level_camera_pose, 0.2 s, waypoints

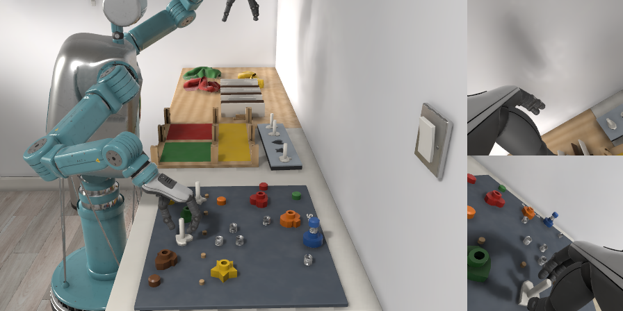R -124 598 938, 9 100 -2, 97 -9 -24, 32, tips 15 23 124, 21 70 125, 4 71 125. L 24 238 1756, 0 100 0, -97 0 -25, 96, tips 15 12 123, 21 -106 124, 4 -106 125. Base. Camera 652, 0 41 91, 100 0 0
R469650484509600498597491476032t500500500i500500500m500500500 L506560689500600500403500475096t500500500i500500500m500500500 B500500500

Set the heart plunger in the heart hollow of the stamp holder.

R469650485509600498597491476023t500505500i500496500m500495500
